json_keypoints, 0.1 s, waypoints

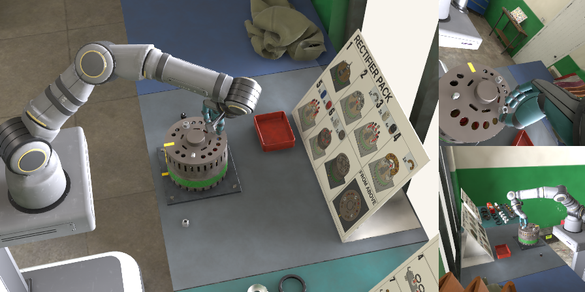R 497 9 144, 0 0 -100, -30 95 0, 21, tips 13 22 105, 20 56 105, 6 56 105. Base. Camera 315 -1001 1279, 12 64 -76, 98 -21 -2
{"arm": {"points": [496.8, 8.6, 263.8, 503.2, -11.1, 143.8, 490.9, 28.4, 143.8], "thumb": [13.1, 22.0, 105.0], "index": [20.3, 55.6, 105.0], "middle": [5.8, 56.4, 105.5]}, "base": [0.0, 0.0, 0.000]}

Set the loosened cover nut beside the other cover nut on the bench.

{"arm": {"points": [497.0, 9.1, 265.1, 485.5, -9.2, 145.2, 508.1, 26.4, 145.0], "thumb": [13.3, 21.9, 104.2], "index": [20.3, 55.6, 105.8], "middle": [5.8, 56.3, 105.5]}, "base": [0.1, -0.5, -0.001]}
